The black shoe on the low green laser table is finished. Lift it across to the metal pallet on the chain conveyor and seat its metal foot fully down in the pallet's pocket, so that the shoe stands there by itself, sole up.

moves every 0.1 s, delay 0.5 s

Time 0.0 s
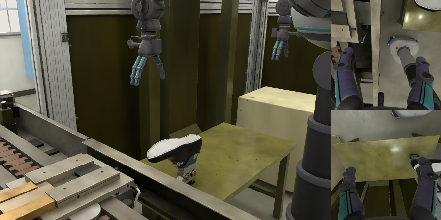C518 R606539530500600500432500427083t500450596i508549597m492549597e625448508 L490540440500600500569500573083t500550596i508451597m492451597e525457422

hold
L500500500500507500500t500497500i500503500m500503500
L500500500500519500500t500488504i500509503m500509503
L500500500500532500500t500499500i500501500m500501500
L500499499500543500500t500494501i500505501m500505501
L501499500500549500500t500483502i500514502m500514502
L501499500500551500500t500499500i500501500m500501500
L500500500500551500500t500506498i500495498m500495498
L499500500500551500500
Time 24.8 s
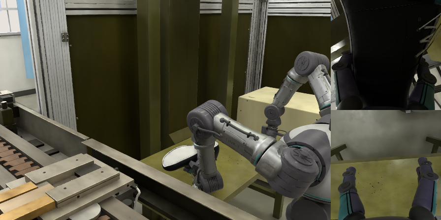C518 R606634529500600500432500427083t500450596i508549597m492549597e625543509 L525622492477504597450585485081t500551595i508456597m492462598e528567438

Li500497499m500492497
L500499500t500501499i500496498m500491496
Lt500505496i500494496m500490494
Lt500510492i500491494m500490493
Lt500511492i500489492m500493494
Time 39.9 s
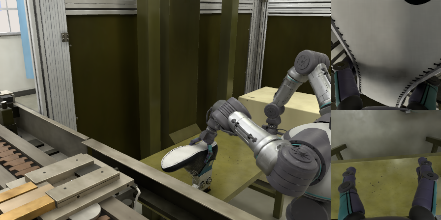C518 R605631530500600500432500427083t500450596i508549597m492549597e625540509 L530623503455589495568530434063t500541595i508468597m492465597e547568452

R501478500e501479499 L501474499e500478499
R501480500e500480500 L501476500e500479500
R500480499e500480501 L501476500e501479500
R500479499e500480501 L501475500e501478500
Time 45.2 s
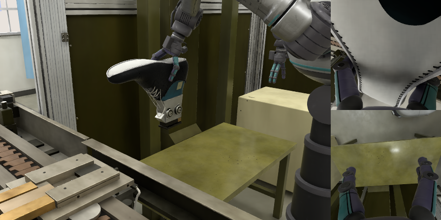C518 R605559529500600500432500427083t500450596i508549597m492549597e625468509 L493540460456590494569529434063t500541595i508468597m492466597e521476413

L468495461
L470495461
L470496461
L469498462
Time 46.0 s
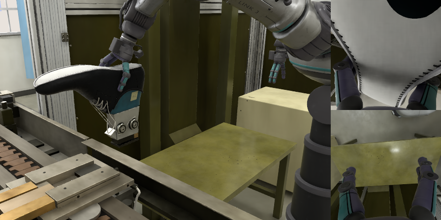C518 R605559529500600500432500427083t500450596i508549597m492549597e625468509 L464539425456590493569529433063t500541595i508468597m492466597e516482387

L478496476
L482495481
L487495486
L492495490
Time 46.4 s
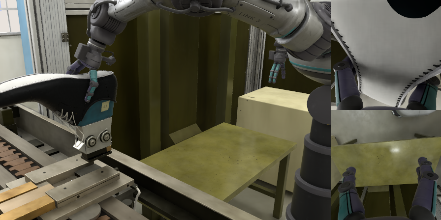C518 R605559529500600500432500427083t500450596i508549597m492549597e625468508 L449540409456590493569528433063t500541595i508468597m492466597e514490383

L496495494
L498495497
L500495499
hold
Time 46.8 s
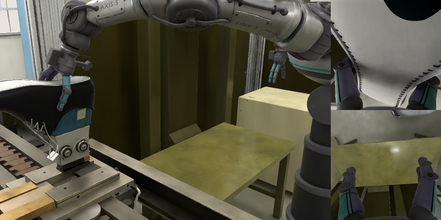C518 R605559529500600500432500427083t500450596i508549597m492549597e625468508 L440541399456590493569528433063t500541595i508468597m492466597e512495386

hold
hold
hold
L502494500
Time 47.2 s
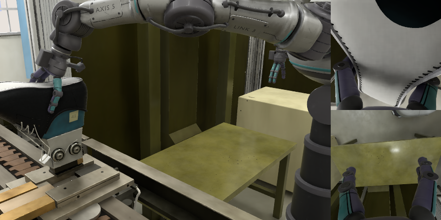C518 R605559529500600500432500427083t500450596i508549597m492549597e625468508 L438541397456590493569528433063t500541595i508468597m492466597e511497388

L503493500
hold
hold
hold
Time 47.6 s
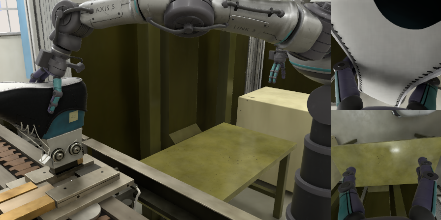C518 R605559529500600500432500427083t500450596i508549597m492549597e625468508 L438541397456590493569528433063t500541595i508468597m492466597e511497388

hold
L501495499499499499500
L499495498
L499495499500499500500
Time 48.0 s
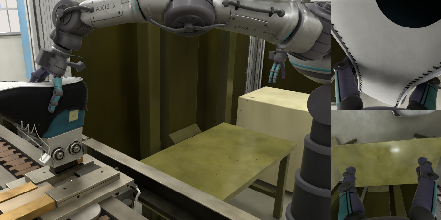C518 R605559529500600500432500427083t500450596i508549597m492549597e625468508 L438541397456589493569528433063t500541595i508468597m492466597e511496387

L500495500
L501497499
L502500500
L502500500
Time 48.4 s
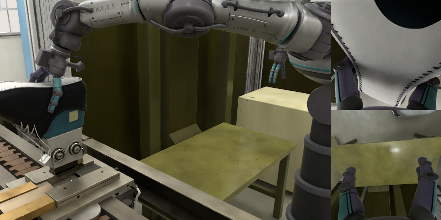C518 R605559529500600500432500427083t500450596i508549597m492549597e625468508 L438541397457590492570527434063t500541595i508468597m492466597e511497389

L502499500
L502500500
L503500500
L503500500
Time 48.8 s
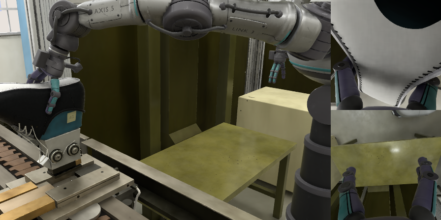C518 R605559529500600500432500427083t500450596i508549597m492549597e625468508 L437542397457590492570528434063t500541595i508468597m492466597e511498389

L503499501
L502498502
L501496501
L501496501
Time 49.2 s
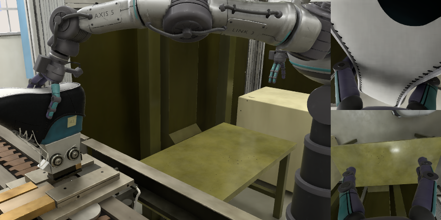C518 R605559529500600500432500427083t500450596i508549597m492549597e625468508 L437544396457590492570528434063t500541595i508468597m492466597e510499389

L502497501
L502497500
L502497499
L501497499
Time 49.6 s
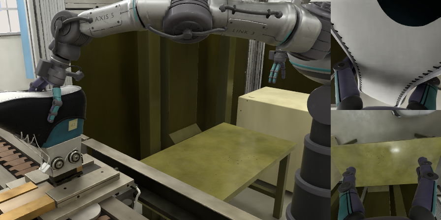C518 R605559529500600500432500427083t500450596i508549597m492549597e625468508 L437546397457590492570528434063t500541595i508468597m492466597e510499389

L500496499
L500495499t500451485m500539488
L500496499
L501497499
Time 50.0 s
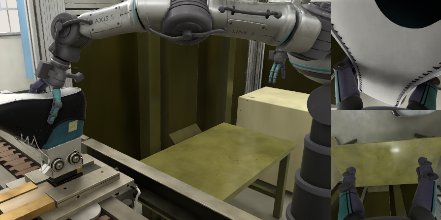C518 R605559529500600500432500427083t500450596i508549597m492549597e625468508 L437547397457590492570528434063t500541595i508468597m492466597e510500389

L503499500
L504499501500500501500
L504499502
L505499502501500500500
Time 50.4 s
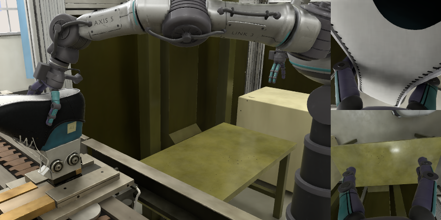C518 R605559529500600500432500427083t500450596i508549597m492549597e625468508 L437547396457590492570528434063t500541595i508468597m492466597e510501390

L505499502
L504499502
L503499502500500501500
L503501501
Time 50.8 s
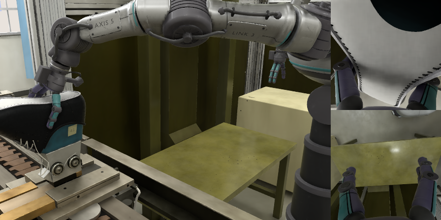C518 R605559529500600500432500427083t500450596i508549597m492549597e625468508 L437549396456589492570528434063t500541595i508468597m492466597e510501389

L502502500
L500495500
hold
hold
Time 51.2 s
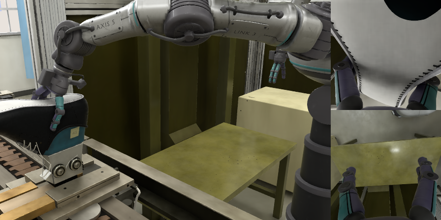C518 R605559529500600500432500427083t500450596i508549597m492549597e625468508 L438550397455589493569530434063t500541595i508468597m492466597e511500387

hold
hold
hold
L502497501
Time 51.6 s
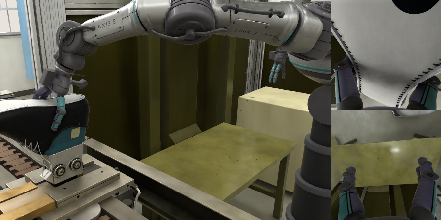C518 R605559529500600500432500427083t500450596i508549597m492549597e625468508 L438550397455589493569529434062t500541595i508468597m492466597e511500387

L503498501
L503499500
L502500500
L502500500
L502500500
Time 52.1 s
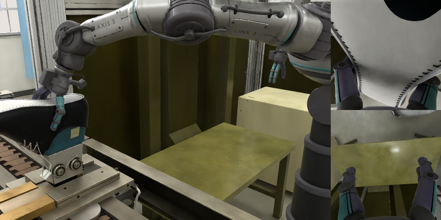C518 R605559529500600500432500427083t500450596i508549597m492549597e625468508 L438550397455589493569529434062t500541595i508468597m492466597e511499387

hold
hold
L500503500t500461493i500530493m500532494
L500502499t500486501i500511500m500511500
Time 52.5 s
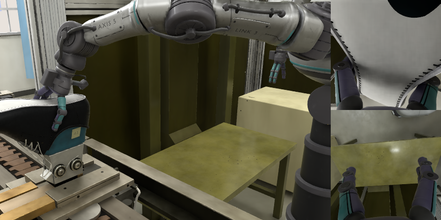C518 R606559529500600500432500427083t500450596i508549597m492549597e625468508 L439550397455589493569530434062t500540595i508468597m492465597e511499386

L500501499t500501500i500500501m500500501
Lm500500501
L500500500t500501500i500501500
L501499500i500501500m500501500
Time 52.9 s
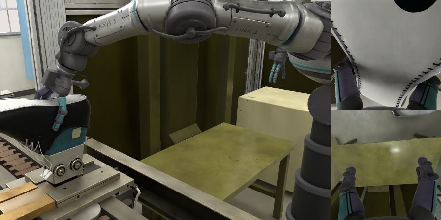C518 R606559529500600500432500427083t500450596i508549597m492549597e625468508 L439550397455589493569530434062t500540595i508468597m492465596e511499386

Lt500502500i500499500m500498500
L500499499t500504500i500493500m500494500
L500498499t500506500i500488499m500489499
L500496500t500504501i500487499m500492500
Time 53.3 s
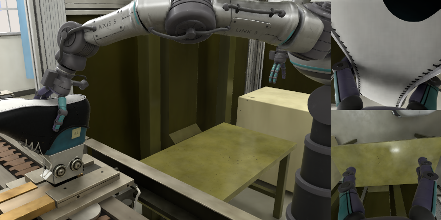C518 R606559529500600500432500427083t500450596i508549597m492549597e625468508 L439550397455589493569530434067t500543595i508465597m492463597e511499386

L500492500t500501501i500494500m500496500
L500488500i500499500
L500482501m500501500
L501476502t500499500
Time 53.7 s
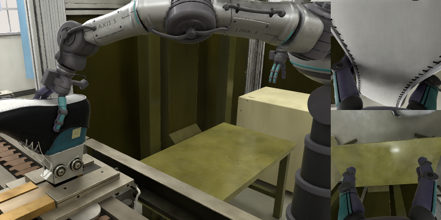C518 R606559529500600500432500427083t500450596i508549597m492549597e625468508 L439550397455589493569530434077t500546595i508459597m492457597e511499386

L504469504
L509466508
L516470515
L521478521
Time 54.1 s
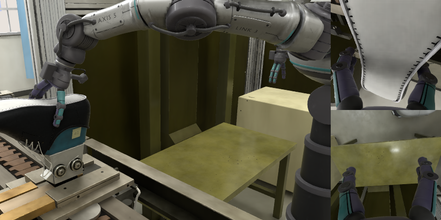C518 R606559529500600500432500427083t500450596i508549597m492549597e625468508 L439545397455589493569530434083t500548596i508453597m492453597e511497386

L521486522
L518493521e505491497
L513497516
L509498510
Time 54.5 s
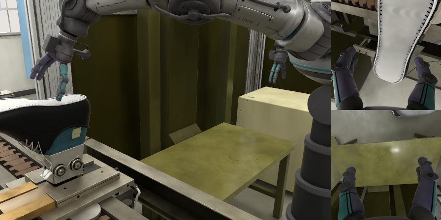C518 R606559529500600500432500427083t500450596i508549597m492549597e625468508 L443531401455589493569530434082t500547596i508454597m492454597e514488384

L505499505
hold
hold
hold
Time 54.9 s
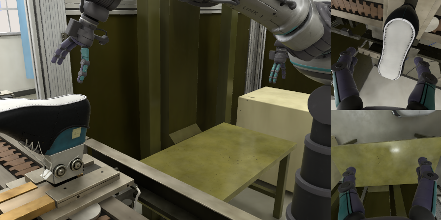C518 R606559529500600500432500427083t500450596i508549597m492549597e625468508 L451528410455589493569530434082t500547596i508454597m492454597e516484383

hold
hold
L499500500
hold
L500500501
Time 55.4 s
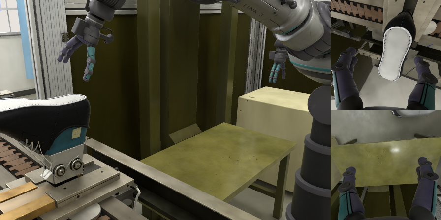C518 R606559529500600500432500427083t500450596i508549597m492549597e625468508 L452527411455589493569530434082t500547596i508454597m492454597e517483383

hold
hold
hold
hold
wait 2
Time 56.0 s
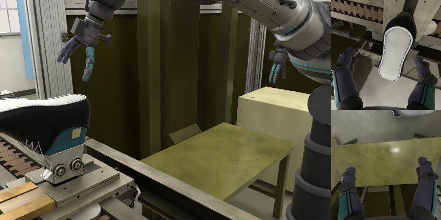C518 R606559529500600500432500427083t500450596i508549597m492549597e625468508 L452527411455589493569529434082t500547596i508454597m492454597e517483383

hold
hold
hold
hold
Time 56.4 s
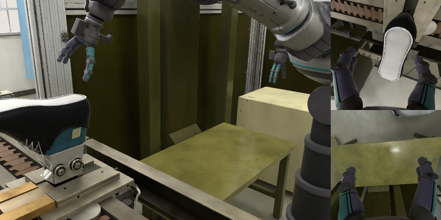C518 R606559529500600500432500427083t500450596i508549597m492549597e625468508 L452527411455589493569529434082t500547596i508454597m492454597e517483383

hold
hold
hold
hold
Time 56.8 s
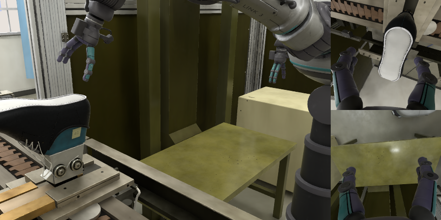C518 R606559529500600500432500427083t500450596i508549597m492549597e625468508 L452527411455589493569530434082t500547596i508454597m492454597e517483383

done
